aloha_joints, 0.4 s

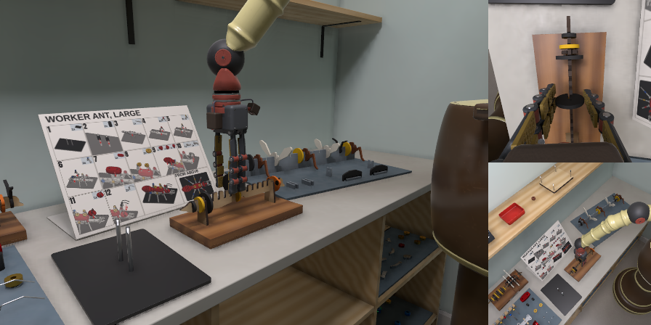R joints -63 37 36 68 0 39 -48, 324 587 109, -1 0 -100, 93 36 -1, 48. Torso joints 352. Base. Camera -431 849 338, 90 -36 -23, -37 -93 0
[-1.104, 0.643, 0.636, 1.187, 0.006, 0.675, -0.841, 0.37, 0.352, 0.000, 0.000, 0.000]

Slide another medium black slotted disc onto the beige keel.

[-1.104, 0.653, 0.637, 1.182, 0.007, 0.668, -0.841, 0.33, 0.352, 0.000, 0.000, 0.000]
